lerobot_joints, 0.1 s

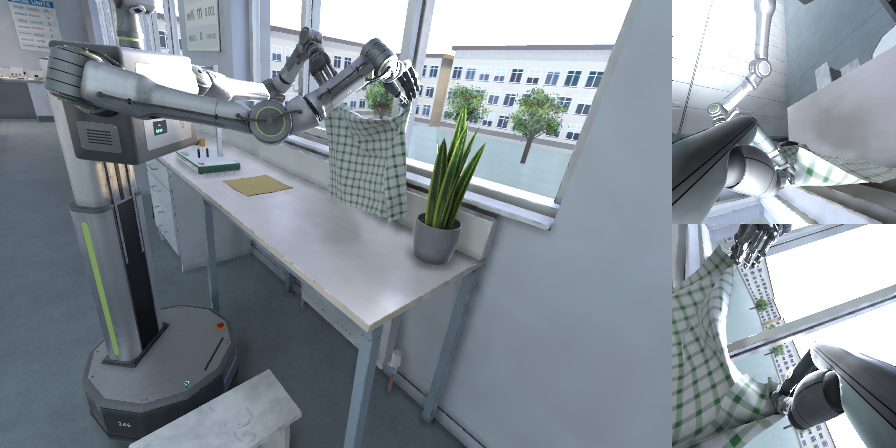R joints 80 3 53 59 -63 -68, 874 139 1337, 61 42 -67, -7 87 48, 0, tips 16 51 146, 26 57 149, 2 57 150, -15 58 145, -33 59 130. L joints 48 73 104 105 -92 -64, 596 427 1331, 58 4 -82, 6 99 9, 0, tips 19 -52 148, 26 -61 150, 7 -61 151, -15 -58 144, -33 -60 130. Torso joints 797. Camera 738 -1000 1380, -4 91 -41, 99 8 9
{"right_j1.pos": 80.3, "right_j2.pos": 2.9, "right_j3.pos": 53.2, "right_j4.pos": 59.3, "right_j5.pos": -62.5, "right_j6.pos": -67.6, "right_grip.pos": 0, "right_thumb_x.pos": 16.5, "right_thumb_y.pos": 51.3, "right_thumb_z.pos": 145.8, "right_index_x.pos": 25.7, "right_index_y.pos": 57.1, "right_index_z.pos": 148.6, "right_middle_x.pos": 2.2, "right_middle_y.pos": 57.4, "right_middle_z.pos": 149.7, "right_ring_x.pos": -14.7, "right_ring_y.pos": 57.5, "right_ring_z.pos": 145.0, "right_little_x.pos": -32.8, "right_little_y.pos": 59.5, "right_little_z.pos": 130.3, "left_j1.pos": 48.3, "left_j2.pos": 72.6, "left_j3.pos": 104.3, "left_j4.pos": 104.8, "left_j5.pos": -91.8, "left_j6.pos": -63.7, "left_grip.pos": 0, "left_thumb_x.pos": 19.3, "left_thumb_y.pos": -51.6, "left_thumb_z.pos": 148.1, "left_index_x.pos": 25.9, "left_index_y.pos": -60.6, "left_index_z.pos": 149.7, "left_middle_x.pos": 7.2, "left_middle_y.pos": -60.9, "left_middle_z.pos": 151.3, "left_ring_x.pos": -14.6, "left_ring_y.pos": -57.6, "left_ring_z.pos": 144.2, "left_little_x.pos": -33.1, "left_little_y.pos": -60.1, "left_little_z.pos": 130.3, "t1.pos": 797.2}

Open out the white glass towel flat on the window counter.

{"right_j1.pos": 83.7, "right_j2.pos": 1.8, "right_j3.pos": 43.2, "right_j4.pos": 66.2, "right_j5.pos": -57.4, "right_j6.pos": -83.3, "right_grip.pos": 0, "right_thumb_x.pos": 23.0, "right_thumb_y.pos": 83.4, "right_thumb_z.pos": 128.0, "right_index_x.pos": 22.2, "right_index_y.pos": 35.8, "right_index_z.pos": 138.0, "right_middle_x.pos": 5.6, "right_middle_y.pos": 45.5, "right_middle_z.pos": 142.8, "right_ring_x.pos": -14.7, "right_ring_y.pos": 57.8, "right_ring_z.pos": 145.0, "right_little_x.pos": -32.5, "right_little_y.pos": 59.9, "right_little_z.pos": 129.9, "left_j1.pos": 45.3, "left_j2.pos": 77.0, "left_j3.pos": 103.3, "left_j4.pos": 105.6, "left_j5.pos": -87.4, "left_j6.pos": -73.5, "left_grip.pos": 0, "left_thumb_x.pos": 23.5, "left_thumb_y.pos": -92.0, "left_thumb_z.pos": 125.8, "left_index_x.pos": 22.3, "left_index_y.pos": -35.6, "left_index_z.pos": 137.5, "left_middle_x.pos": 6.3, "left_middle_y.pos": -45.4, "left_middle_z.pos": 142.9, "left_ring_x.pos": -14.6, "left_ring_y.pos": -58.0, "left_ring_z.pos": 144.3, "left_little_x.pos": -32.9, "left_little_y.pos": -60.6, "left_little_z.pos": 129.9, "t1.pos": 797.2}
